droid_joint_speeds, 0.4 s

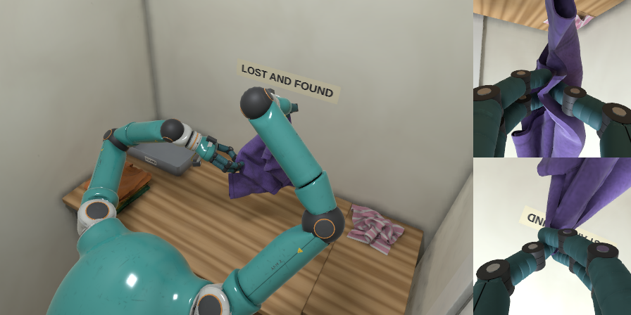R joints 164 63 -61 87 83 -102 -65, 516 -127 1353, 84 11 -53, -34 86 -37, 0, tips 0 -4 146, 12 -5 144, -12 6 148. L joints 115 67 -37 123 -92 62 122, 477 -12 1132, 45 -76 -47, 86 51 0, 0, tips 0 5 142, 12 -8 145, -12 -8 145. Torso joints 336. Base. Camera -281 -504 1885, 65 43 -63, 58 -82 4

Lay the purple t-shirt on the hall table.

[-0.26, 0.21, 0.14, 0.24, 0.23, 0.12, 0.05, 1.00, 0.000, 0.000, 0.000, 0.000, 0.000, 0.000, 0.000, 0.000, 0.000, -0.04, 0.21, 0.19, -0.20, 0.51, 0.20, -0.46, 1.00, 0.000, 0.000, 0.000, 0.000, 0.000, 0.000, 0.000, 0.000, 0.000, 0.000, 0.000, 0.000, 0.000]
